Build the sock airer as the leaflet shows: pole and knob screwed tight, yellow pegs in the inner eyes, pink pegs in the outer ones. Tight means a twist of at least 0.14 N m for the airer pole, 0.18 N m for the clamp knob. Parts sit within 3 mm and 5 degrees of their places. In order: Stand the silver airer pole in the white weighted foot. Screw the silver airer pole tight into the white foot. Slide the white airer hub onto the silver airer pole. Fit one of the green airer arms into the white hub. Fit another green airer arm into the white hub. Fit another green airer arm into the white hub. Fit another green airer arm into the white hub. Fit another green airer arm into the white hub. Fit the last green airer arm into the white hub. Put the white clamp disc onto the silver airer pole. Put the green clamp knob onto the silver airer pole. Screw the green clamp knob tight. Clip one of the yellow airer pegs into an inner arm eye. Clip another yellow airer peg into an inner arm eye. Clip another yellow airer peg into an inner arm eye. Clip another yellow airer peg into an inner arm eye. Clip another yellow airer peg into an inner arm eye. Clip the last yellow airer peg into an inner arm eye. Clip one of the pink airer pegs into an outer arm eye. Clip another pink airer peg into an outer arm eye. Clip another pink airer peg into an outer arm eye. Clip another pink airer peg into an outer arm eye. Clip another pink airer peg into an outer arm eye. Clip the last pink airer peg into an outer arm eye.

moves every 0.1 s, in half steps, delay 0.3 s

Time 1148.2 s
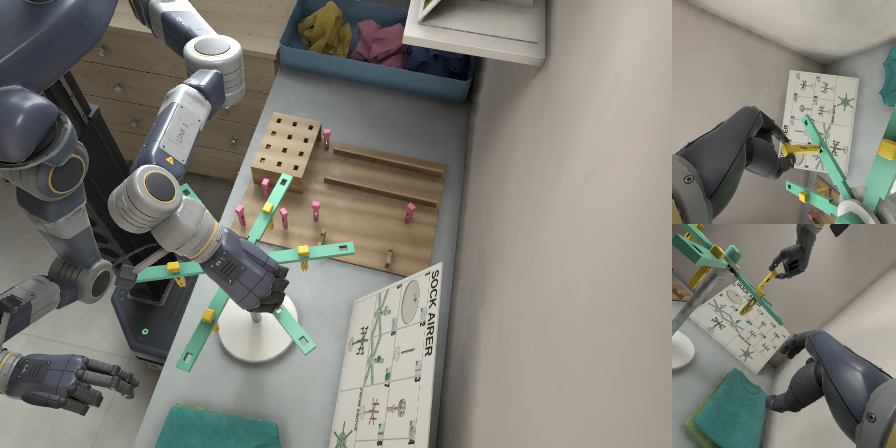C559 R414710298556581483582443500070t515504625i524589626m506589625r490540566l479539560e379732358 L478677327540587528438504578007t515470624i516439625m507456566r490458559l479460554e453647410

L497508503
L499508502
L498508501
L498508501
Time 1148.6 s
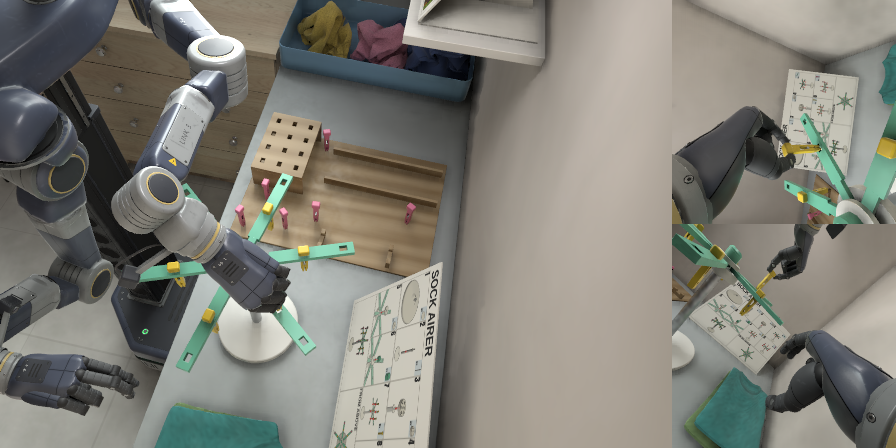C559 R414710298556581483582443500070t515504625i524589626m506589625r490540566l479539560e379732358 L478679328540587528438503578007t515470624i516439625m507456566r490458559l479460554e454648411

hold
hold
hold
L499502502
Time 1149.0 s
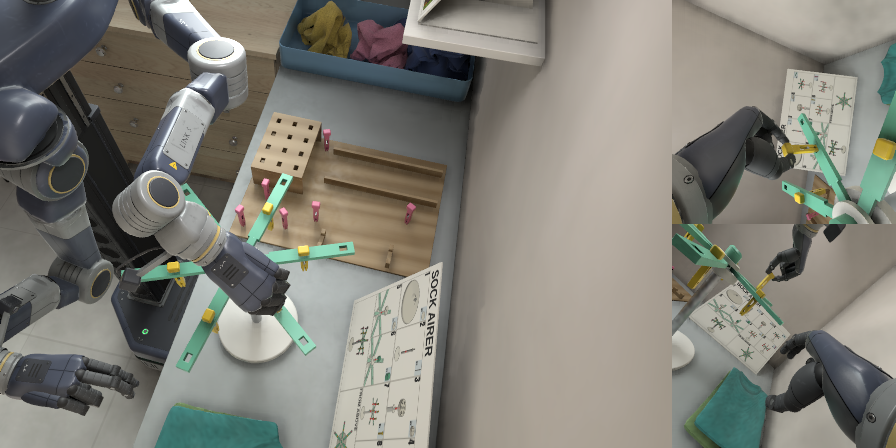C559 R414710298556581483582443500070t515504625i524589626m506589625r490540566l479539560e379732358 L478681327540587528438503578007t515470624i516439625m507456566r490458559l479460554e454649411

L499506502
L499510504
L499510504
L499512504
L499512502
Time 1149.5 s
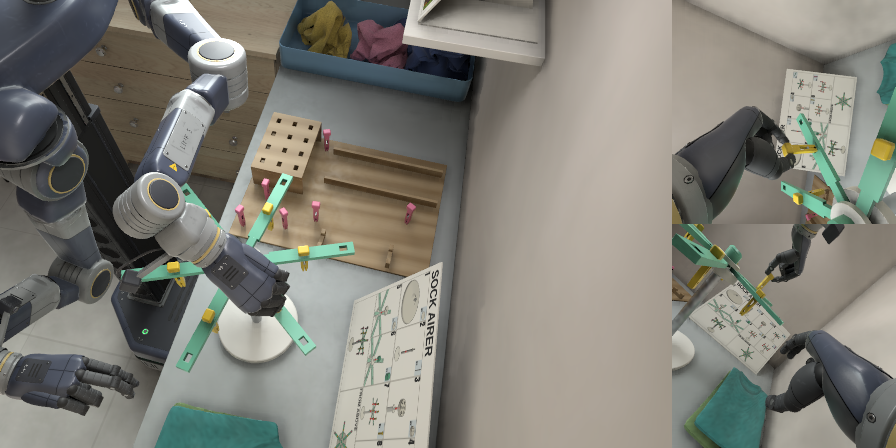C559 R414710298556581483582443500070t515504625i524589626m506589625r490540566l479539560e379732358 L478681327540587528438503578007t515470624i516439625m507456566r490458559l479460554e454649411

L499512502
L499512502
L499512504
L499512504
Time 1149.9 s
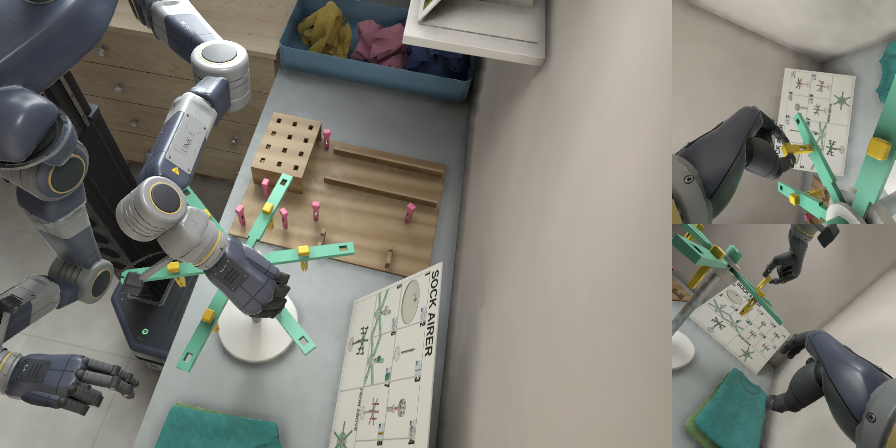C559 R414710298556581483582443500070t515504625i524589626m506589625r490540566l479539560e379732358 L478684328540587528438503578007t515470624i516439625m507456566r490459559l479460554e455651411

L499514504
L499514502
L499514502
L497512505
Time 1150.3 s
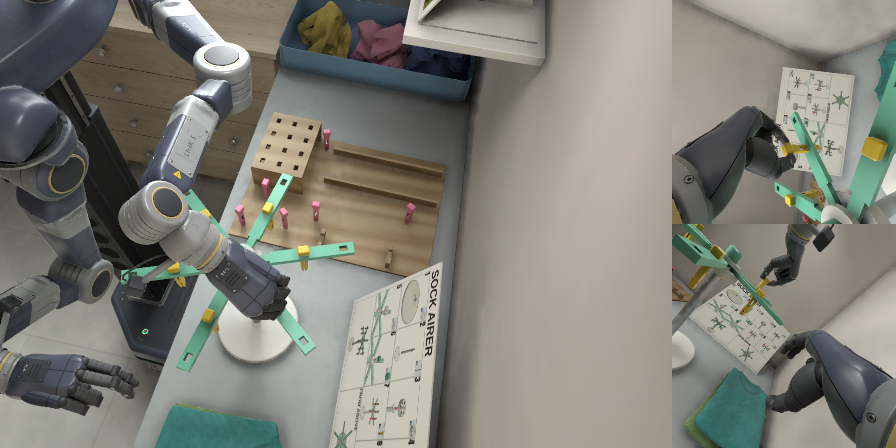C559 R414710298556581483582443500070t515504625i524589626m506589625r490540566l479539560e379732358 L478686328540587528438504578007t515470624i516439625m507456566r490459559l479460554e455652411

L497512505t501496499m500500501
L499512502
L499512502
L499512502
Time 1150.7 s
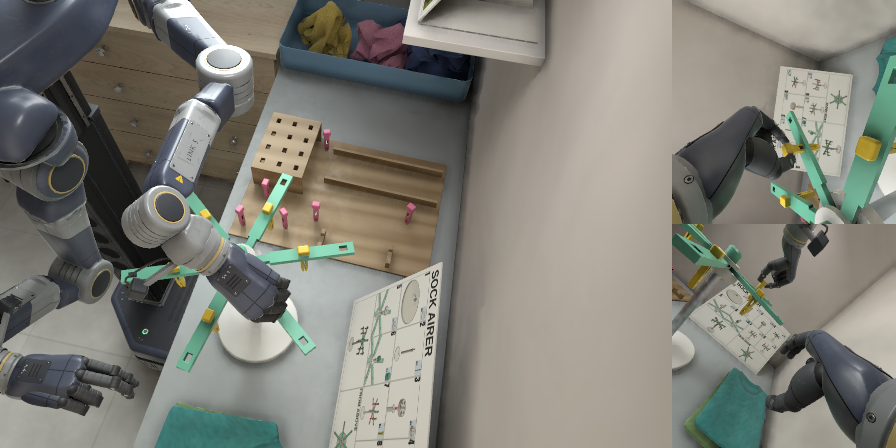C559 R414710298556581483582443500070t515504625i524589626m506589625r490540566l479539560e379732358 L478689328540587528438504578007t515470624i516439625m507456566r490459559l479460554e456654412

L501512502
L501512502
L499510502
L499510502
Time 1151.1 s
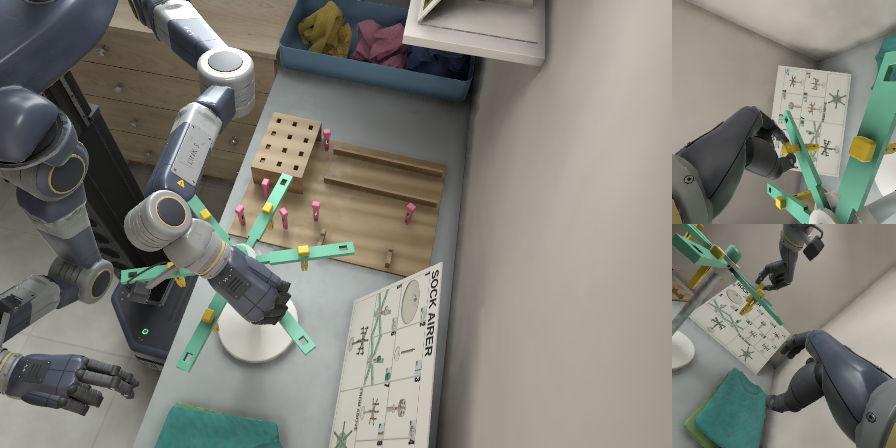C559 R414710298556581483582443500070t515504625i524589626m506589625r490540566l479539560e379732358 L478692328540587528438503578007t516470624i516439625m507456567r490459559l479460554e456655412

L499510502
L499508502
L499506502
L499500502t501495499i500506499
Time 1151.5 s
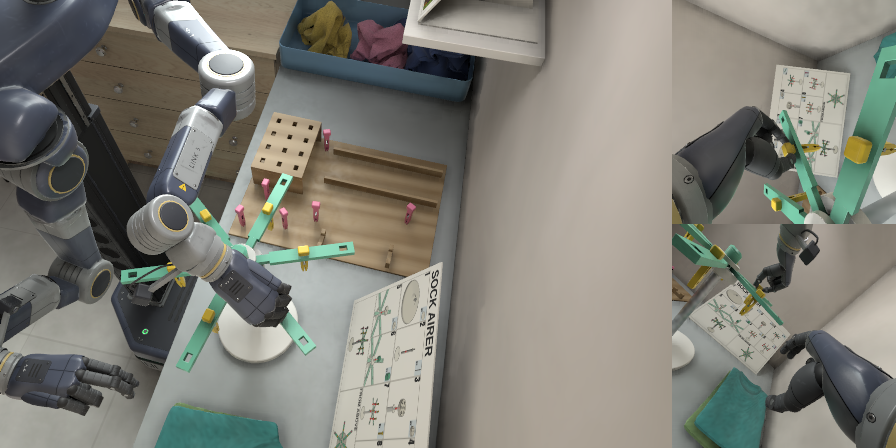C559 R414710298556581483582443500070t515504625i524589626m506589625r490540566l479539560e379732358 L478694328540587528438503578007t516470624i516439625m507456567r490459559l479460554e456656412

Lm500500499
hold
Lr500500499
hold
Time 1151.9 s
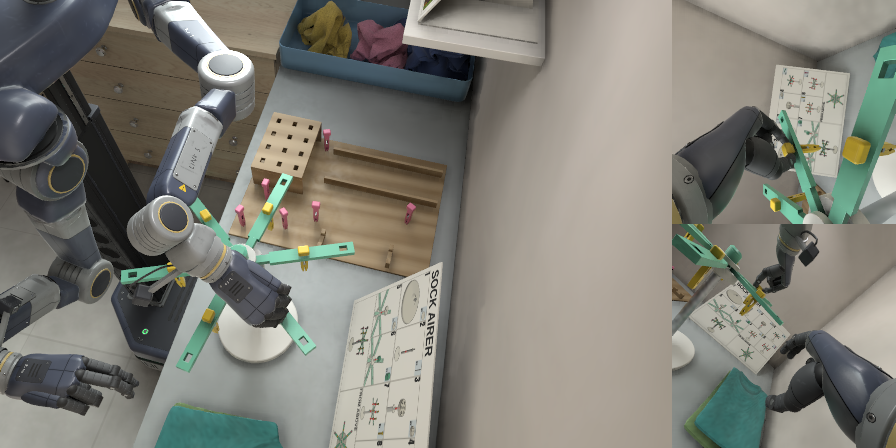C559 R414710298556581483582443500070t515504625i524589626m506589625r490540566l479539560e379732358 L478694328540587528438503578007t516470624i515439626m507456567r490459559l479460554e456657412

hold
Lt500497499i500503499
Lt500501500i500501500r500500501
Lt500502500i500498500
Lt500503500i500497500
Lt500504500i499496500
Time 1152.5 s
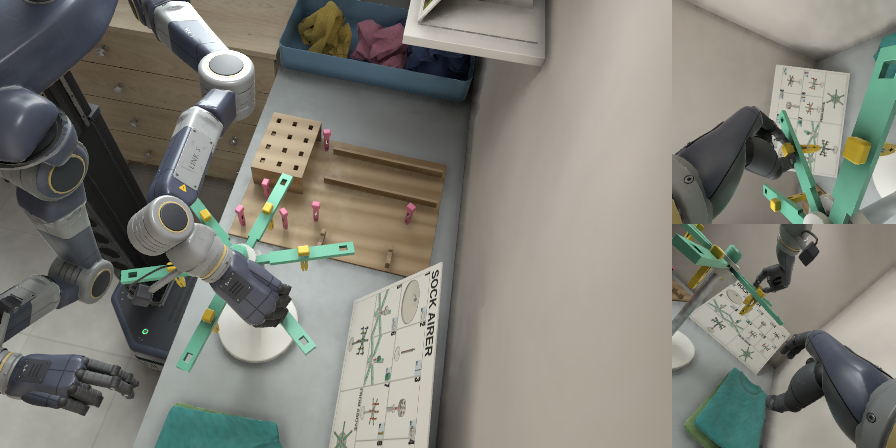C559 R414710298556581483582443500070t515504625i524589626m506589625r490540566l479539560e379732358 L478694328540587528438503578008t516470624i515438626m507456566r490459559l479460554e456656412

Lt500507500i499492499m500500502r500500501l500500501
Li500494499m500500505r500501504l500501503
Lr500501505l500501504
Lt500503500i500499500m500500505r500501504l500501504
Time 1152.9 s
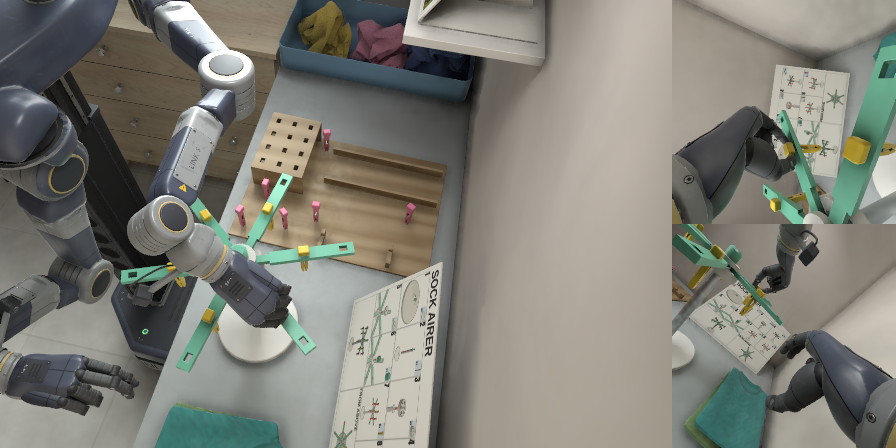C559 R414710298556581483582443500070t515504625i524589626m506589625r490540566l479539560e379732358 L478694328540587528438503578013t515473624i515435626m507456566r490459559l479460554e456656412

Lt500501501r500500503
hold
Li500501500m499500501r500500501l500500501
hold
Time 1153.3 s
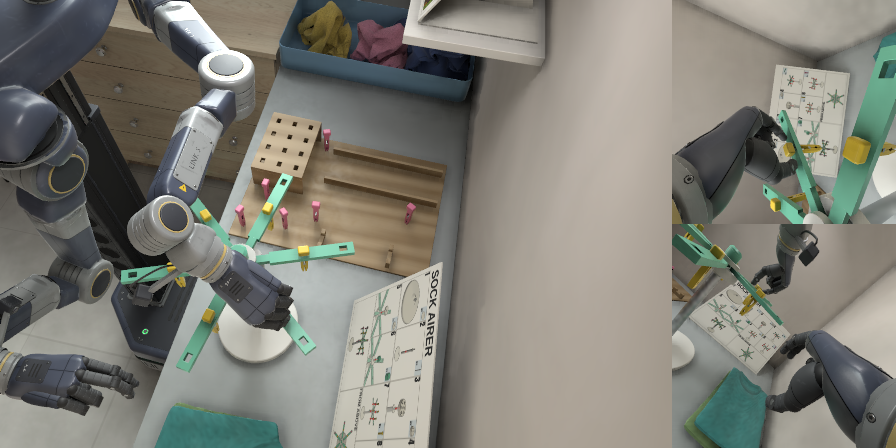C559 R414710298556581483582443500070t515504625i524589626m506589625r490540566l479539560e379732358 L478694328540587528438503578021t515479624i515429625m507456572r490460565l479461558e456657412

hold
L498486507t500503500i500498500m500500501
L498470515499500502500
L500454529495500506500t500501500
L501448546494500508500t500498500
L501452568489500514500
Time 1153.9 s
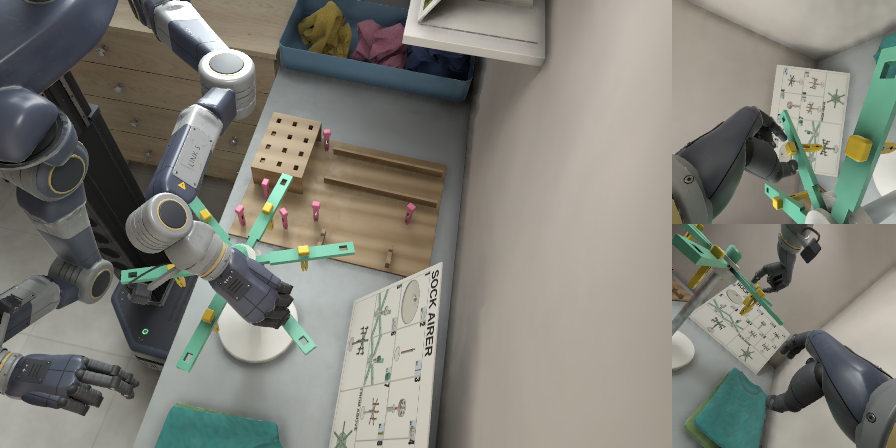C559 R414710298556581483582443500070t515504625i524589626m506589625r490540566l479539560e379732358 L478692328540588528438503578022t515480625i515429625m506457574r490460566l479461560e456656412

L503464589487500520500e582494580
Re500500500 L506476600487502520500
L503486603487502520500
L499496602488500522500e559528595
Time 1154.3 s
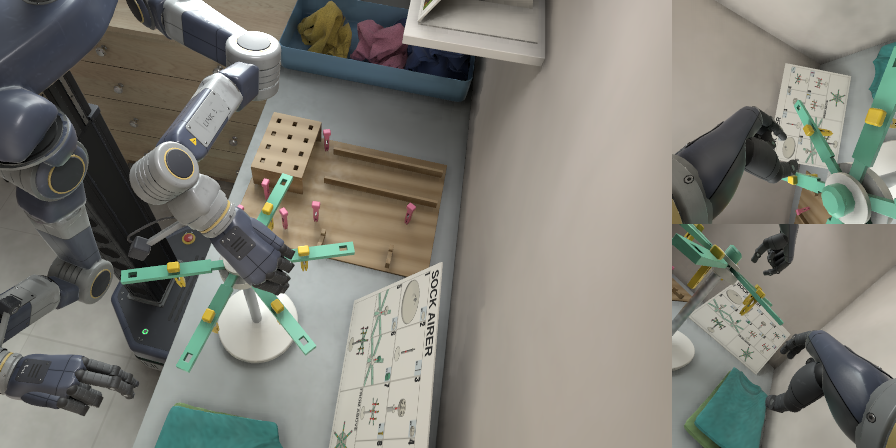C559 R414710298556581483582443500070t515504625i524589626m506589625r490540566l479539560e379732358 L478682339532592521438504578022t515479625i515428625m506456574r490460566l479461560e467653420

L494500602488500522500
L493506604487502520500
L493508604487502520500
L492508602489500520500e520546596
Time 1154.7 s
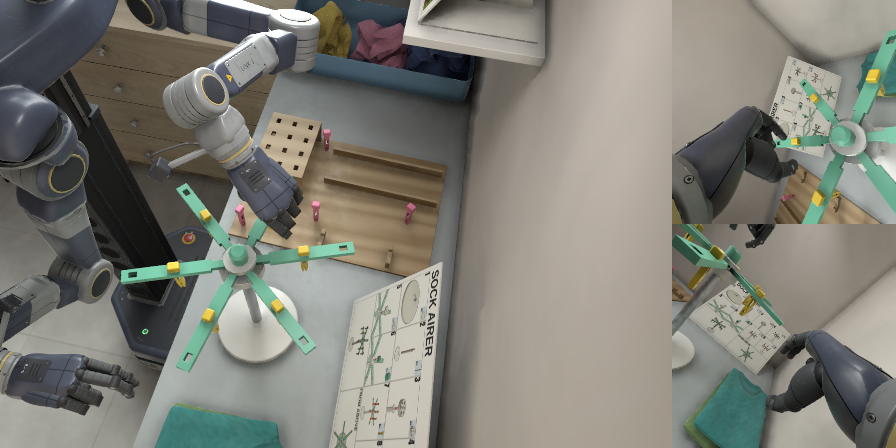C559 R414710298556581483582443500070t515504625i524589626m506589625r490540566l479539560e379732358 L478679361518598511439503579021t515479625i515428625m506456574r490460566l479461560e482656441

Re499502498 L492510600489500520500
L492512602487502520500
L495514604488502522500e489564605
L495524597488502522500
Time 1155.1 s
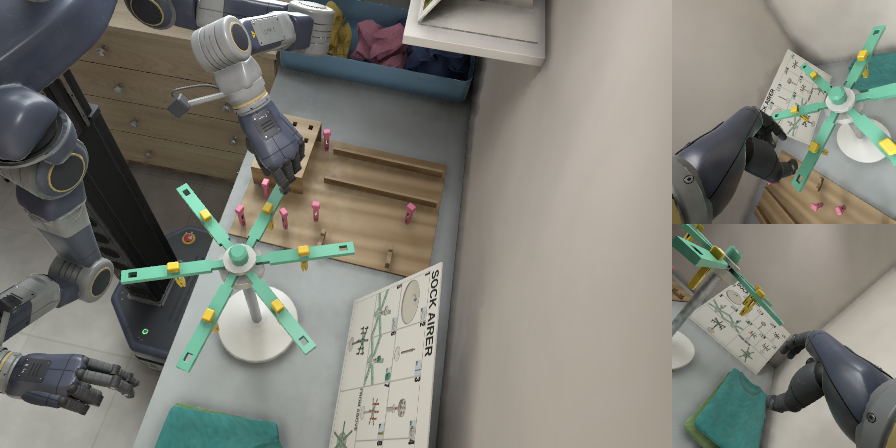C559 R414709298556581483582443500070t515504625i524589626m506589625r490540566l479539560e379731358 L476679383504600500439502579021t515479625i515428625m506456574r490460566l479461560e489666462

L495540589486502525500
L498562571484502525500
L499578554484502523500
L500590544486502523500e400610558
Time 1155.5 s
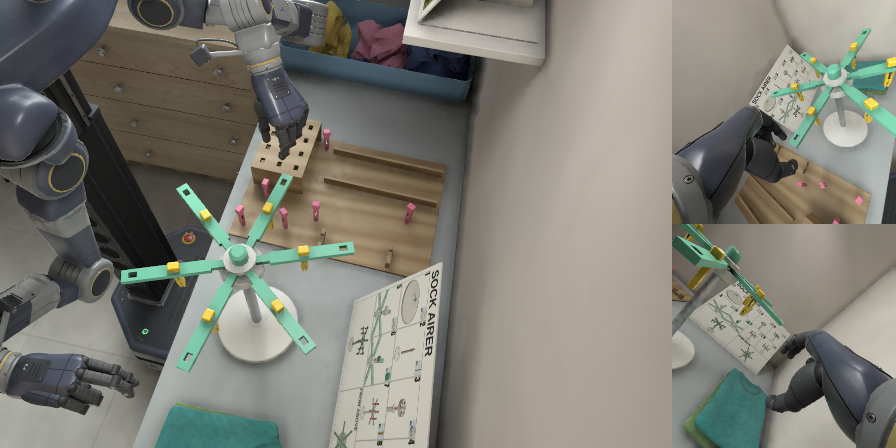C559 R414710298556581483582443500070t515504625i524589626m506589625r490540566l479539560e379732358 L474684404488599490440501580021t515479625i515428625m506456574r490460566l479461560e487681485

L502594535487502520500
L500598523488502516500
L501600512491500513500
L502602499496500507500
